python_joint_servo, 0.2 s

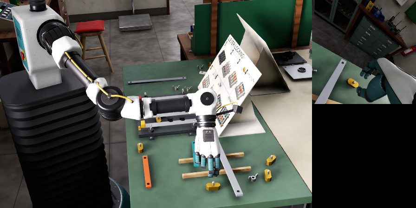R joints 18 62 63 21 -94 95, 299 -767 80, 0 0 -100, -50 -87 0, 29, tips 15 25 124, 23 69 125, 6 69 126, -10 40 66, -21 39 60. Torso joints 327. Base. Camera -268 -1505 877, 39 77 -51, 87 -48 -5
arm.servo_j([0.305, 1.078, 1.093, 0.371, -1.646, 1.649])
arm.gripper.move(0.029)
arm.move_thumb(0.015, 0.025, 0.124)
arm.move_index(0.023, 0.069, 0.125)
arm.move_middle(0.006, 0.069, 0.126)
arm.move_ring(-0.010, 0.040, 0.066)
arm.move_little(-0.021, 0.039, 0.060)
torso.move(0.327)
base.move(0.000, 0.000, 0.000)

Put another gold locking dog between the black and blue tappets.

arm.servo_j([0.313, 1.044, 1.047, 0.339, -1.599, 1.637])
arm.move_middle(0.006, 0.070, 0.126)
arm.move_ring(-0.010, 0.040, 0.065)
base.move(0.000, 0.000, 0.001)
